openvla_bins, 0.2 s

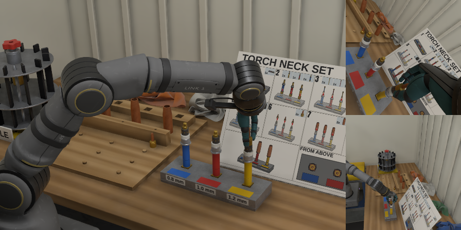R 170 54 1309, 5 90 43, 27 -43 86, 23, tips 12 21 105, 18 58 106, 3 57 105. Base. Camera 792, -5 -89 -45

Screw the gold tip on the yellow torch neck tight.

129 128 128 127 90 109 76 128 128 128 128 128 128 128 128 128 128 128 128
